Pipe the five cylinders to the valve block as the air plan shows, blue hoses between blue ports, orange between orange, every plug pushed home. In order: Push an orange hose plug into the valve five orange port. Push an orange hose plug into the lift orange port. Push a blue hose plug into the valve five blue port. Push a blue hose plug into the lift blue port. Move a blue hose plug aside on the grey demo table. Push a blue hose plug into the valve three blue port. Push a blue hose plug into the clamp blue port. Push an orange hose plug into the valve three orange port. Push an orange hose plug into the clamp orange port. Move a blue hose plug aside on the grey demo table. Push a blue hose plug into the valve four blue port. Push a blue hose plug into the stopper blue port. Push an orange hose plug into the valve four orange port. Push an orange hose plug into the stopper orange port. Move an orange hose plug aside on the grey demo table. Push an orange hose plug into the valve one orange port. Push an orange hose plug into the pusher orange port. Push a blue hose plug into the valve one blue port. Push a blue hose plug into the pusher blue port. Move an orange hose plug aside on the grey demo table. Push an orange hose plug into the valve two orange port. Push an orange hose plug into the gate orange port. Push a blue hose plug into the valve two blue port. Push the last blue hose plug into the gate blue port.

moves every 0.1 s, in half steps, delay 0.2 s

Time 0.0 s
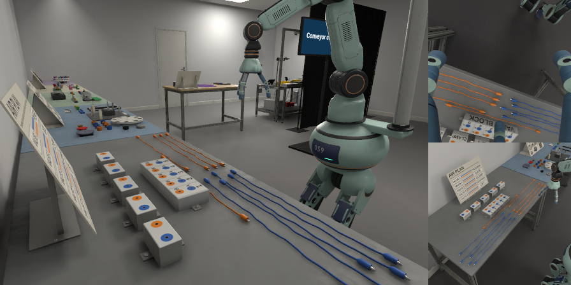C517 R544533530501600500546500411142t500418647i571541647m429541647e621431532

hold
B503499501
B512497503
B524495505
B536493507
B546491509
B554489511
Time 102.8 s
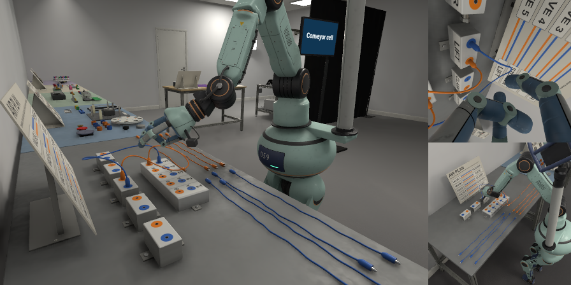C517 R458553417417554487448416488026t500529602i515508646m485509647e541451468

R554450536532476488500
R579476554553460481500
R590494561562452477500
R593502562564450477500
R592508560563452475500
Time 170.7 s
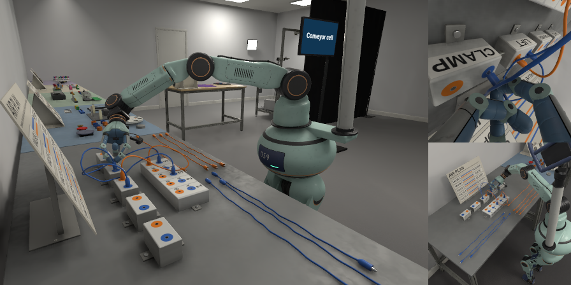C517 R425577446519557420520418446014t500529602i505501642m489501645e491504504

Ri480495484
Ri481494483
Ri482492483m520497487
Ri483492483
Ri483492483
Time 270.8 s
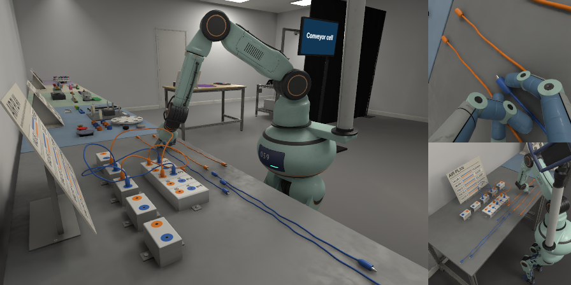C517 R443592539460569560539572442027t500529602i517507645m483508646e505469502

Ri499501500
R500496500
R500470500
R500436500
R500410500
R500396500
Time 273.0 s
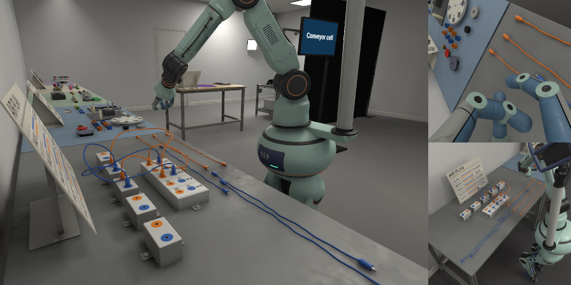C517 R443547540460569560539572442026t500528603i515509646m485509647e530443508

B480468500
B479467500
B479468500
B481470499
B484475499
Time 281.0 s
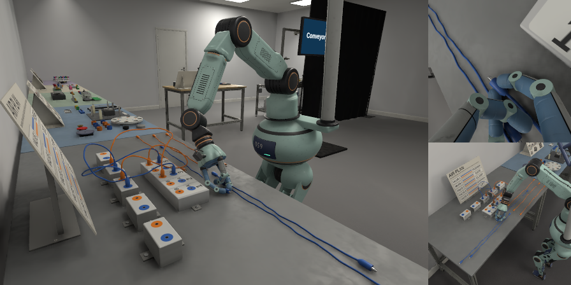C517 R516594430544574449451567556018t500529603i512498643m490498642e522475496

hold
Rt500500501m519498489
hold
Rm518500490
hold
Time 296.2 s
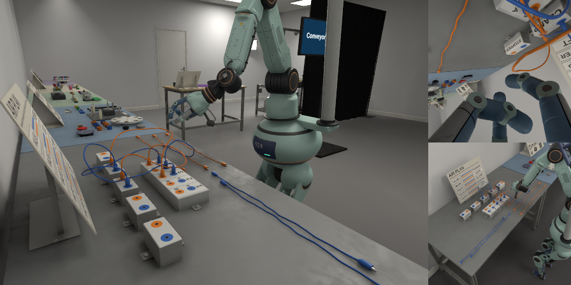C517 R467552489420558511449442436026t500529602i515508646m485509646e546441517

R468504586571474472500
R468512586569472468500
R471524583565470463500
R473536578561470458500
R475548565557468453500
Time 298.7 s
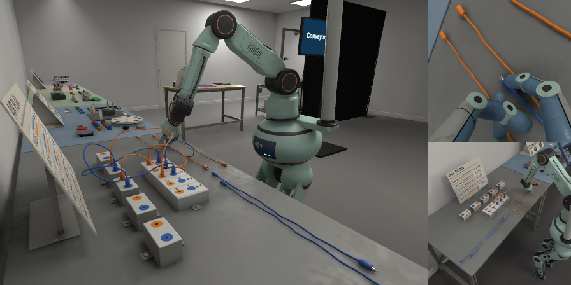C517 R445591543456575550549567444026t500528602i515508646m485509646e511466524

R502516499
Rm500503502
Rm500507503
Rm500511503
R497506503m499515504
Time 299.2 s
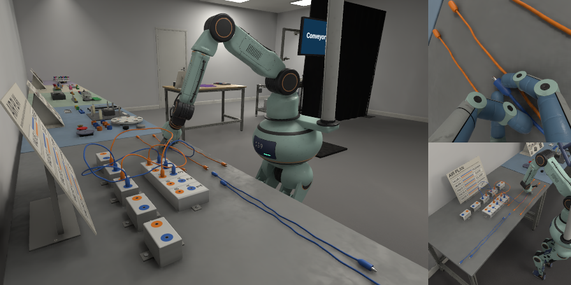C517 R446594543456574550549567444023t500529602i515503644m485505645e509469523

R497498503m498518504
R498492501i500505502m497520504
R497494497m496520502
R495498491m494516502
R489502487m491510501
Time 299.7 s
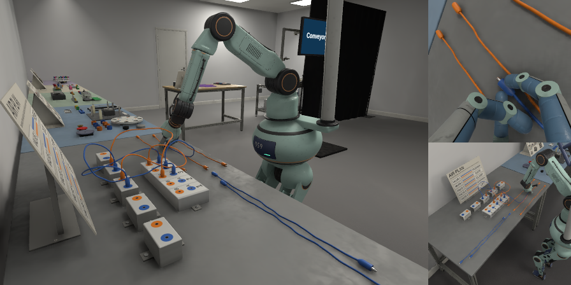C517 R445592543456574550549567444026t500529602i515508646m487512648e510468524

R484504485m488502502
R487504488m485494502
Rm486488502
Rm493485500
Rm505494499
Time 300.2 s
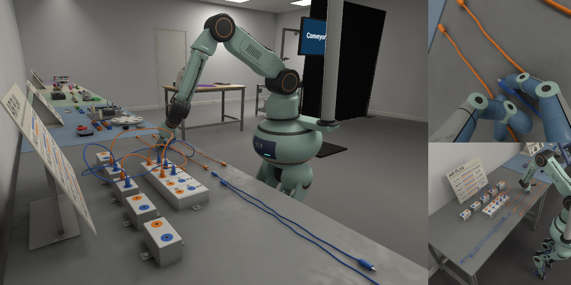C517 R442592540456575550549567444032t500529602i515509647m478512648e509469523

R502500499500498500500m511503499
R503502501500490500500m510506499
R504502501500482500500m506504499
R505504502500480500500m503502499
R505504502500480500500
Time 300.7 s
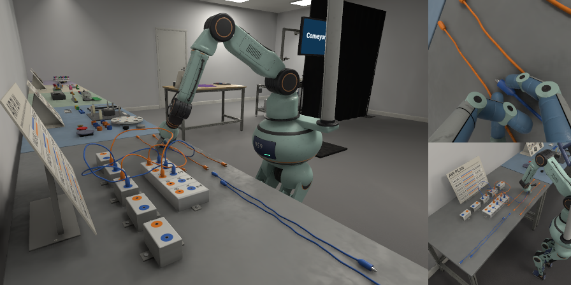C517 R443592540454574548552567447027t500529602i515509647m483507647e509468523

R504508501
R502512499500496500500
R500512500i501502501m501502501
Ri501506502m500505502
Ri501510502m500509503
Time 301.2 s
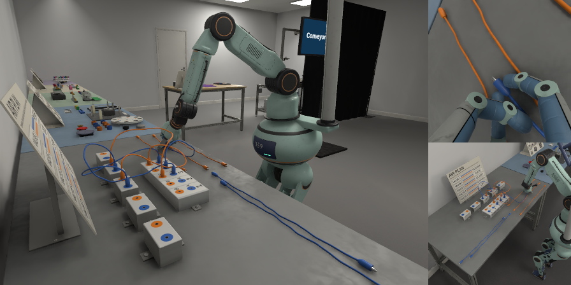C517 R443594540448574542558567453024t500529602i515505646m485505645e510467524

Ri502514503m499513504
Ri490504501m510503501
Ri480493489m521492486
Ri481493489m520492486
Ri484497491m517496488
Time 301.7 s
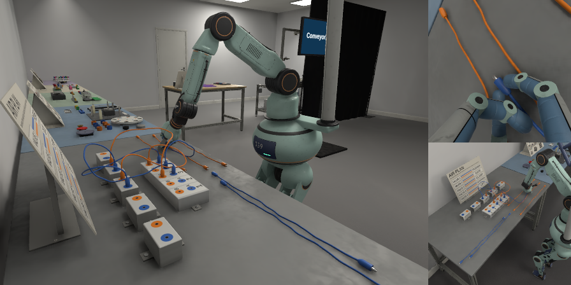C517 R443593540448574542557567453021t500528602i513505646m488505647e510467524

Ri484501493m515501493
Rm514503494
hold
hold
hold
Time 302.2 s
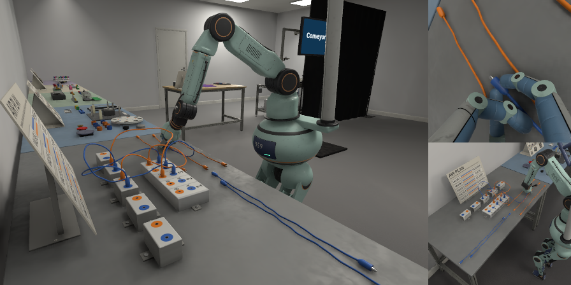C517 R443594540448574542558567453018t500529602i512502645m490500643e509468524

hold
Ri508505500m490506499
Ri510506499
Ri510506498m490505498
Ri511507500m493504500
Ri509507502
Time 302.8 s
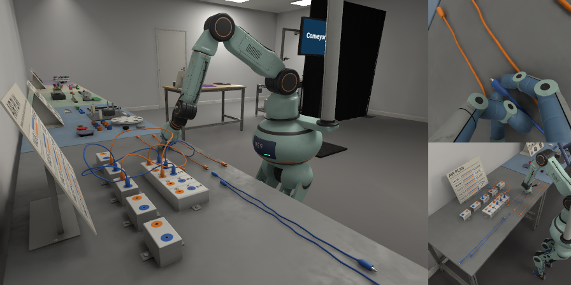C517 R443594540448574542558567453024t500529602i515503643m485504642e509468524

Ri505506505m498501503
Ri494502503m502500504
Ri487500502m507497503
Ri486501501m509497502
Ri486501501m509498500
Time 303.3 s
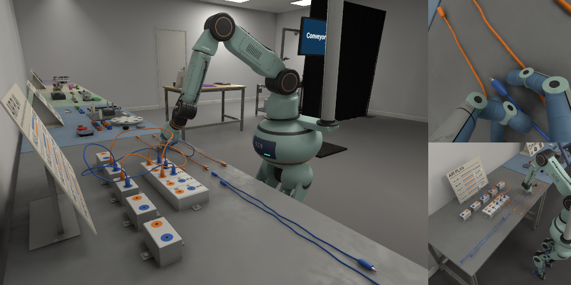C517 R443594540448574542558567453032t500529602i521506644m479506643e509468524

Ri494502502m506501498
Ri509502500m495504497
Ri512502499m491507498
Ri512502498m491507497
Ri511504498m491507498
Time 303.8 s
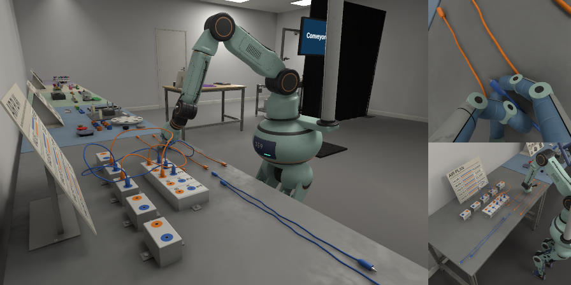C517 R443594540448574542558567453021t500529602i510502645m484503644e509468524

R502498499i505504500m495506500
R508476493i498502502m499504504
R518454485i495500502m509498503
R530454476i494500502m510496502
R536474472i495501502m507497503
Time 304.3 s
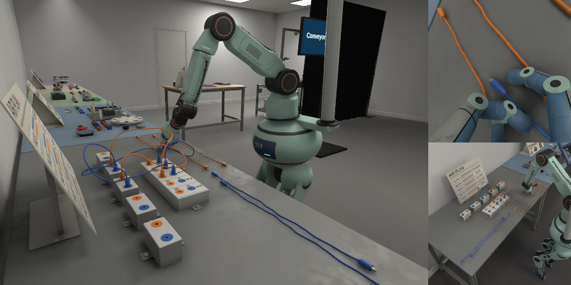C517 R444593540449575542558567453036t500529602i523506643m476511641e510466524

R525490480i497502501m503500503
R508498493500500500500i498502501
hold
hold
R485506512500496500500
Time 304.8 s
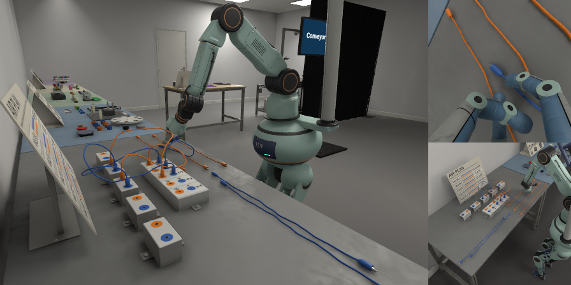C517 R450586535448574542558567453027t500529602i516508646m485508646e516460522

R468510522500492500500i499500500
R461514527500490500500
R465514526500490500500
R478520515
R491524505
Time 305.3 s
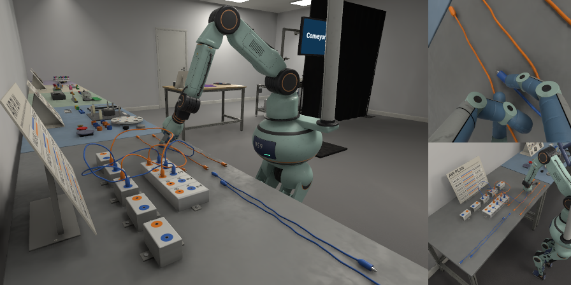C517 R445588539446574540560567456026t500529602i515508646m485508646e513462525

R500528500
R502524499
R502514499
R500508500i501505501m499504502
Ri502509503m499508504
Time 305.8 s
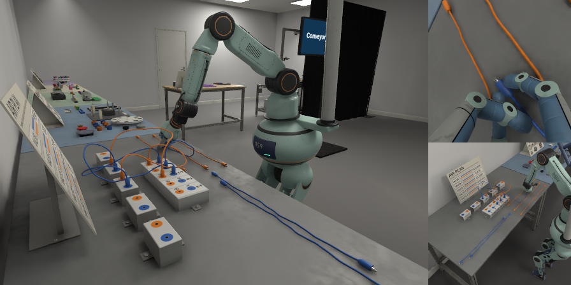C517 R442594541445574539561567457024t500529602i514506646m486506645e509467526

Ri503513504m499512505
Ri490503501m511502500
Ri478492487m521492487
hold
Ri482496488m518496488
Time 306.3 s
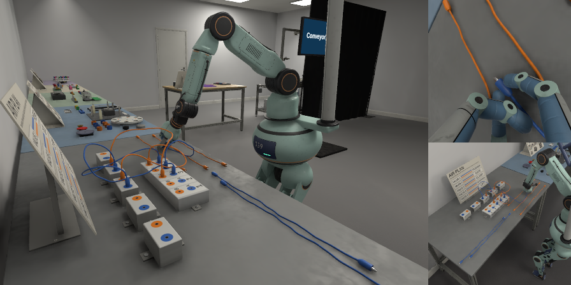C517 R442593540445574538560567457022t500528602i514506646m488505647e509467526

Ri483500490m518500490
Ri483501491
Rm518500491
hold
hold
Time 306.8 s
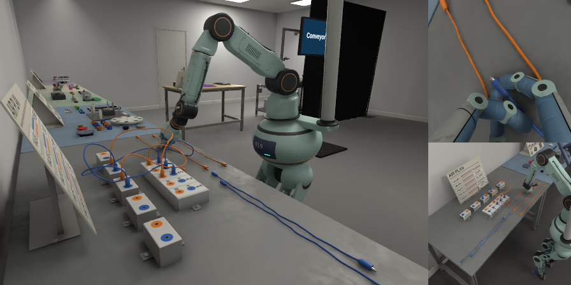C517 R442595541445574538561567457018t500529602i512501644m489501644e509468526

hold
Ri487498496m513498494
Ri479493486m519494487
Rt500500499
Ri480495486
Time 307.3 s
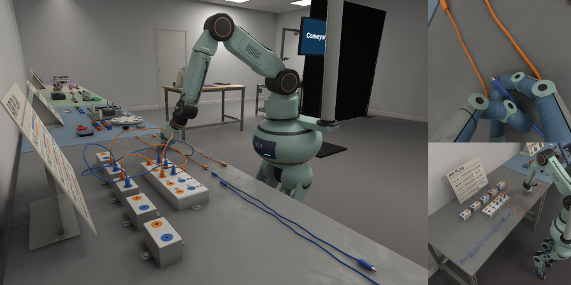C517 R442595541445574538561567457019t500528602i512501644m489501644e509468526

Ri481498489m519498489
Rt500500501i481499490
hold
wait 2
R500474500499500503500
R500446500498502507500
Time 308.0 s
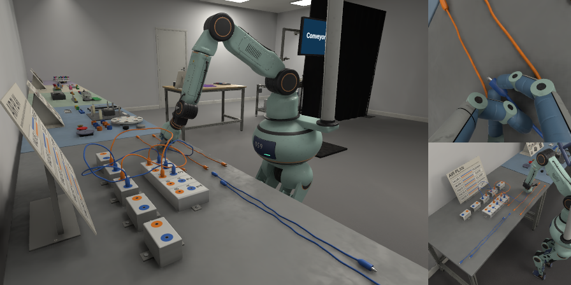C517 R442595541445574538561567457018t500529602i511498642m489498642e509468526

R499422496497514510500
R495408491493528511500
R487398477486538509500
R478396463481544507500
R474396452472546504500
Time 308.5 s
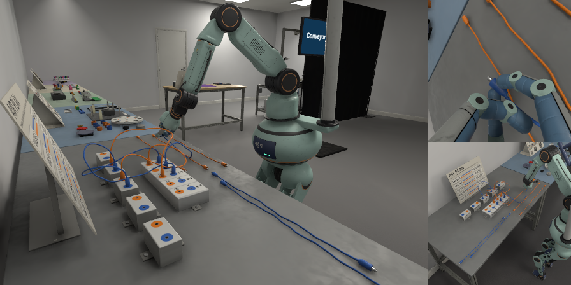C517 R441579540444572542551569449018t500529602i511498642m489498642e517458526

R471398445463546503500
R469402443455542499500
R466406442449538495500
R463410439442532492500
R458418432435524490500
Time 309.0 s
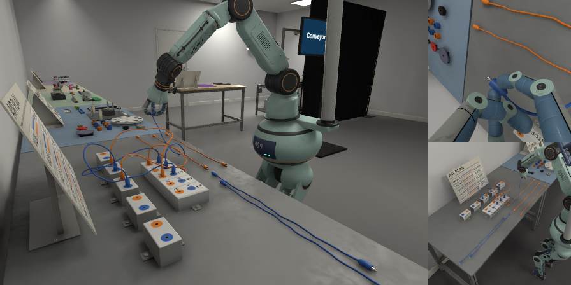C517 R435552527459582539521550416018t500529602i511498642m489498642e526448528

R453438424432516489500
R447460415431510487500
R444490410428504484500
R442518411425498483500
R444542416425496483500
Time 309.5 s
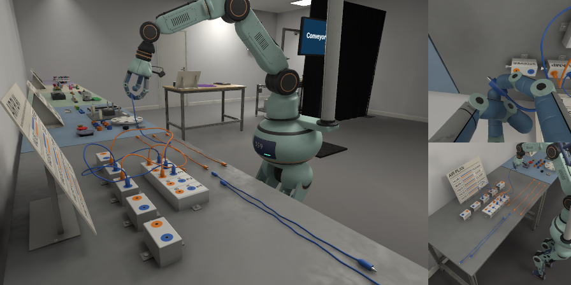C517 R424533506472596493503494400018t500529602i511498642m489498642e523450533

R448560421424498483500
R455580429422500486500
R464594443429502486500
R477602461455502489500
R487604475483500494500
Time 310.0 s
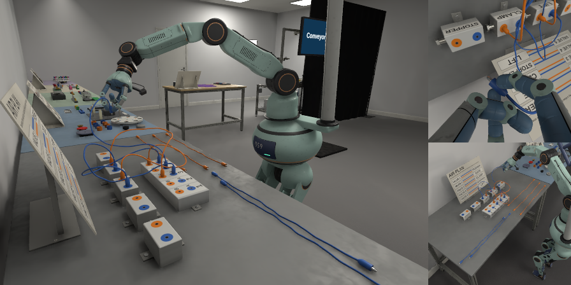C517 R410544481486572432499431427018t500529602i511498642m489498642e502474537

R496596482496498495500
R500584487499498496500
R499568492
R498550494499500498500
R499528498
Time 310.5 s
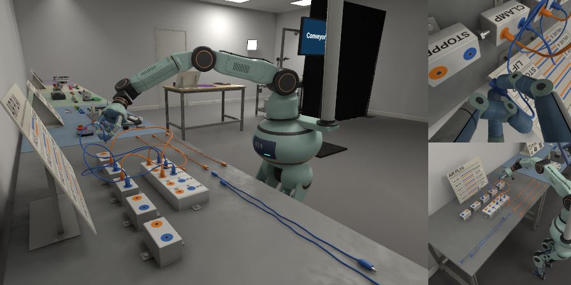C517 R407568473491558419494419442018t500529602i511498642m489498642e492498536

R500510500
R502502499
hold
R500502500
R501512497498500501500
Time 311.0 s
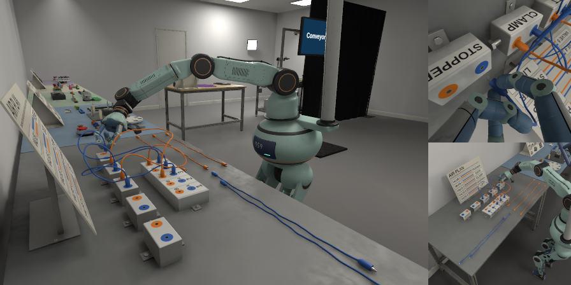C517 R407574472491558419494418443018t500529602i511498642m489498642e491504536

R504522494496500499500
R502516495
hold
hold
hold
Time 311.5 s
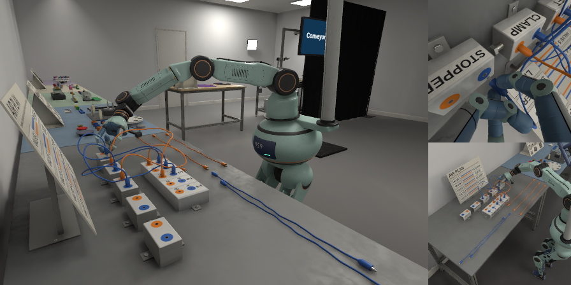C517 R407577471491556418494417444018t500529602i511498642m489498642e491506536

hold
R499504498
R499510498
R500514500
R500512500
R500508500
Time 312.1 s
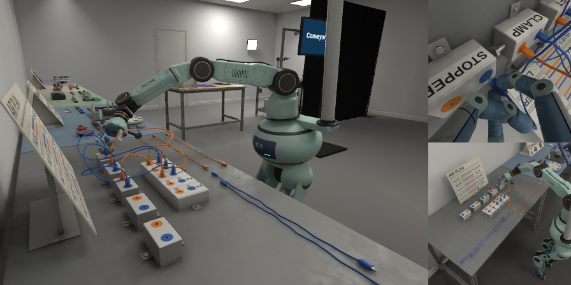C517 R407579471491556418494417444018t500529602i511498642m489498642e491507536

hold
hold
hold
R501508502
R501512502
R501514502
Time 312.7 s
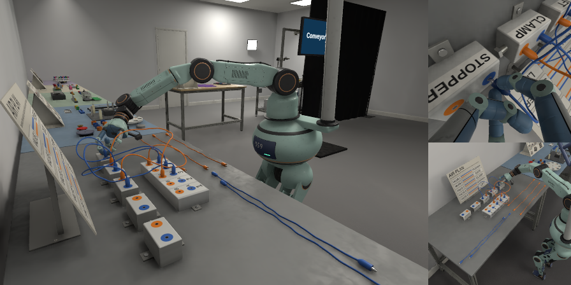C517 R407580471491556418494417444017t500529602i510499642m490499642e491508536

R501514502
R500508500
R501502497
hold
hold
